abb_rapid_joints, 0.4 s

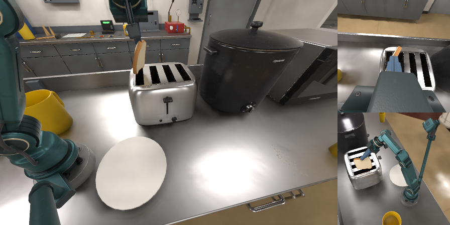R joints 21 23 44 40 89 -55, 380 -19 1218, 53 49 -69, 68 -74 0, 0. Camera 68 -354 1310, 59 40 -70, 56 -83 0
MoveAbsJ [21.0,22.5,44.2,40.1,88.9,-55.5], vmax, fine, tool0;
g_MoveTo 0.0;

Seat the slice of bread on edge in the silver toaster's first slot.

MoveAbsJ [21.0,22.6,44.1,40.1,88.9,-55.5], vmax, fine, tool0;
